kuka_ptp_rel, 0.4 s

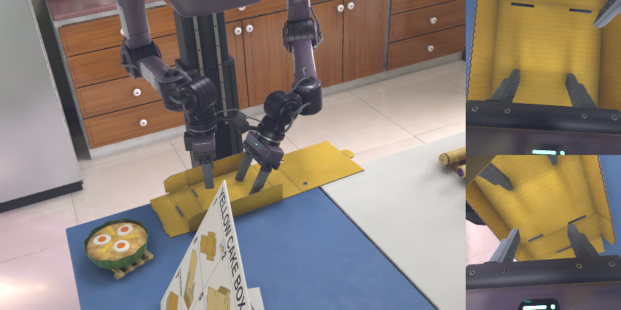R joints -14 -2 -3 111 -22 -98 -46, 368 -171 831, 0 0 -100, 94 -34 0, 73. L joints 5 0 -26 80 -56 -54 -8, 382 -82 778, 2 -51 -86, -100 -3 0, 70. Torso joints 811. Base. Camera 1396 -458 1534, -81 28 -53, 38 92 -9

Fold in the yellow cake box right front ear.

R: PTP_REL {A1 4.60, A2 -0.43, A3 2.01, A4 -3.83, A5 5.50, A6 -0.90, A7 6.74}
R: GRIP(18.4)
L: GRIP(69.8)
